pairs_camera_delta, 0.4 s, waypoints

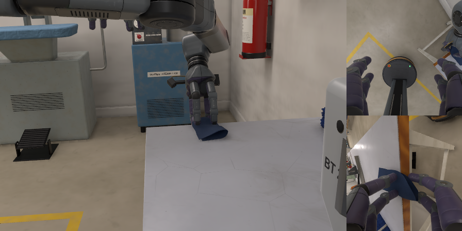R 85 23 961, 7 88 -46, 0 46 89, 24, tips 22 -25 174, 22 18 172, -22 18 172, -22 -24 174. L -174 -275 1074, 4 95 32, 75 18 -64, 151, tips 22 88 176, 22 -88 176, -22 -88 176, -22 88 176. Camera 330, -4 -95 -32

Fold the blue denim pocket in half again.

R: position x=+1 y=-3 z=+3 rotation rx=+0.9 ry=-0.2 rz=+0.4 grip=-12 thumb thumb_x=+0 thumb_y=+7 thumb_z=-1 index index_x=+0 index_y=-4 index_z=+0 middle middle_x=+0 middle_y=-5 middle_z=+0 ring ring_x=+0 ring_y=+11 ring_z=-1 | L: position x=+1 y=-1 z=+1 rotation rx=-0.1 ry=+0.0 rz=+0.0
